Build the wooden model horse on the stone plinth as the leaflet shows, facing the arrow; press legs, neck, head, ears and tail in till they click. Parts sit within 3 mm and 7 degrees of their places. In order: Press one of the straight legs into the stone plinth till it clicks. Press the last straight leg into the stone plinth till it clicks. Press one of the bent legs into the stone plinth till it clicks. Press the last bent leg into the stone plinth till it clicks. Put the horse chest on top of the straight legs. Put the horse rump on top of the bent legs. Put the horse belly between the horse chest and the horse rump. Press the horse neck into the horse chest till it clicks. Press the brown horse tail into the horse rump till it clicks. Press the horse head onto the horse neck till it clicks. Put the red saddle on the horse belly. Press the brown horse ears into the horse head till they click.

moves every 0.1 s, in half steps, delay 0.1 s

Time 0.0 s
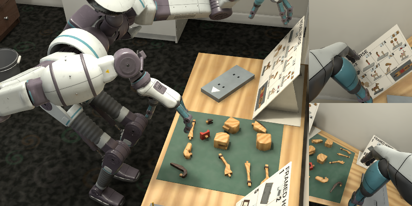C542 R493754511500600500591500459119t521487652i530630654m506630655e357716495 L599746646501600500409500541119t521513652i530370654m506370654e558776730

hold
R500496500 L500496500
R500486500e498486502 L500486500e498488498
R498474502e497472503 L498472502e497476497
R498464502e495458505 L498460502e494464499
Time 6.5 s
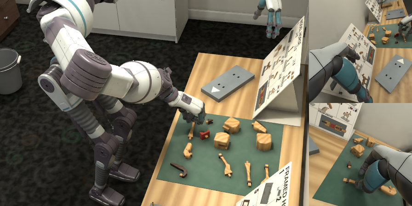C542 R516812569507598516593499464010t521536653i523579655m508554593e438689493 L598764662478598500471494595119t521514652i530370654m506370654e532745763

R496506501
R494508501502502500500
R494508501
R496510501
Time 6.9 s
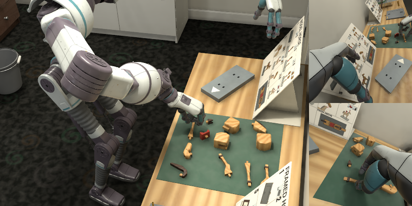C542 R515814569507598517593500462011t521536653i523580655m509554593e438691493 L598764662478598500471494595119t521514652i530370654m506370654e532745763

R500510500
R502510500
R502510500
R500512500
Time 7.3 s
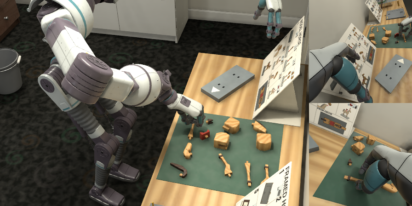C542 R515816570507598516593500462011t521536653i523580655m509554593e439693493 L598764662478598500471494595119t521514652i530370654m506370654e532745763

R498512500
R498510500
R500510500
R500510500
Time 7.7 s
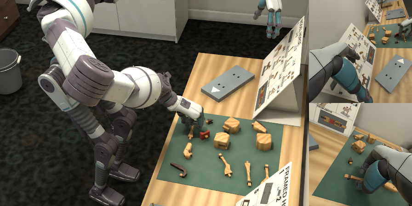C542 R515819569507598517593500462011t521536653i523580655m509554593e439695493 L598764662478598500471494595119t521514652i530370654m506370654e532745763

R500512500
R500512500
R500512500
R500510500
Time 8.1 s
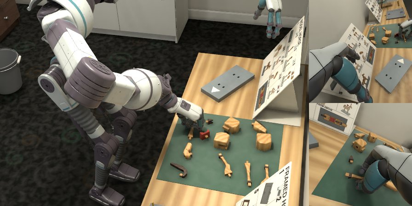C542 R515820570507598517593500462011t521536653i523580655m509554593e440696493 L598764662478598500471494595119t521514652i530370654m506370654e532745763

R500500500
hold
Rt500499501
hold
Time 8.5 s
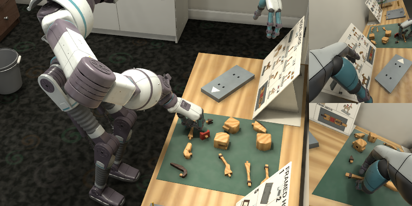C542 R515820570507598517593500462011t521536653i523580655m509554593e440696493 L599764662478598500471494595119t521514652i530370654m506370654e532745763

hold
hold
Rt500504500i500497500
Rt500506500i500496500
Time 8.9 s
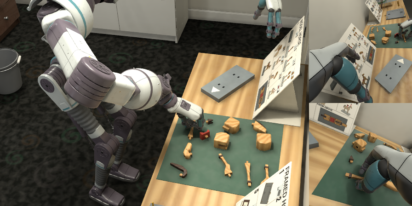C542 R515820570507598517593500462010t521536654i523579655m509554593e440696493 L598764662478598500471494595119t521514652i530370654m506370654e532745763

Ri500495500
Rt500506499i501495500
Rt500506499i501495500
Rt500505500i501495500
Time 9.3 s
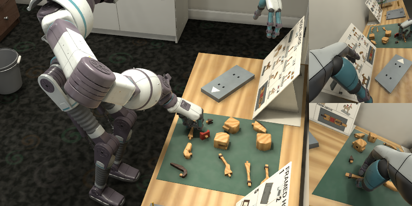C542 R515820570507598517593500462000t521543653i524573655m509554593e440696493 L598764662478598500471494595119t521514652i530370654m506370654e532745763

Ri500495500
Rt500499500i500495500
Rt501505498i501494498m500500499
Rt501512496i502489496m500499496
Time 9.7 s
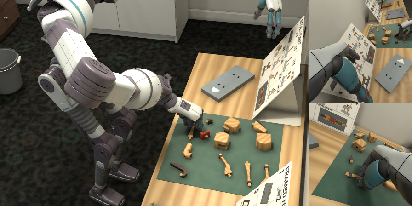C542 R515820570507598517593500462000t521544653i524569655m509554592e440696493 L598764662478598500471494595119t521514652i530370654m506370654e532745763

Rt502519493i503485493
Rt501512496i502490496m500500496
Rt501506498i501495498m500500496
R500498500m500500496
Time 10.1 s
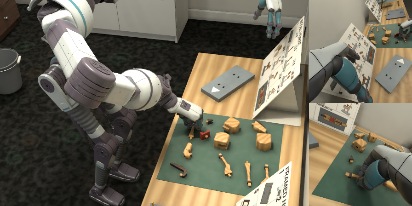C542 R515820570507598517593500462000t521546652i525570655m509554588e440697493 L598764662478598500471494595119t521514652i530370654m506370654e532745763

R500494500m500500496
R500488500m500500496
R500480500
R495468493494494499500m500500496
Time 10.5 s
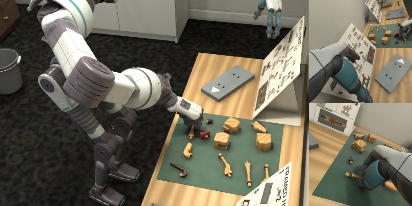C542 R515817569507598516593499463000t521546652i525570655m509554582e439695492 L598764662478598500471494595119t521514652i530370654m506370654e532745763

R483454482486486497500
R469448463477476493500
R456448439472468490500m500502498
R446456421468464485500t501507498i501492497e369468471
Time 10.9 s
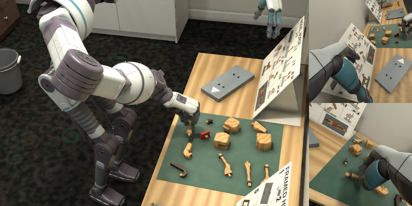C542 R508806559512599500598488482000t521546652i525570655m509555579e426686489 L599764662478597500471494595119t521514652i530370654m506370654e532745763

R441464412468464479500t501509498i501491497e338496471
R445474412469468475500t501510497i501489496e329520477
R452482418471472475500t502512496i502488496e339522487
R458486427473474476500t502514495i502485495e354530501
